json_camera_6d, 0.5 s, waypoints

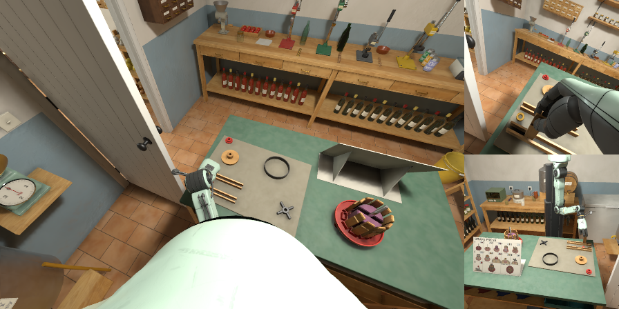R -134 104 862, -24 49 84, 42 -73 54, 5, tips 20 45 149, 30 69 150, 8 68 150, -14 48 79. Base. Camera 895, 0 -59 -80
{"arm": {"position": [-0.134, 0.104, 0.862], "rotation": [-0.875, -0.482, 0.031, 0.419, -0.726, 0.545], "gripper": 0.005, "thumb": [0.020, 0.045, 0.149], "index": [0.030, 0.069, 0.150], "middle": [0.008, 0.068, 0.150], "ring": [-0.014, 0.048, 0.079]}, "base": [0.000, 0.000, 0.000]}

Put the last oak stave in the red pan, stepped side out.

{"arm": {"position": [-0.134, 0.096, 0.851], "rotation": [-0.878, -0.478, 0.033, 0.419, -0.733, 0.535], "gripper": 0.000, "thumb": [0.023, 0.071, 0.139], "index": [0.028, 0.058, 0.146], "middle": [0.007, 0.055, 0.144], "ring": [-0.013, 0.048, 0.072]}, "base": [0.000, 0.000, 0.000]}
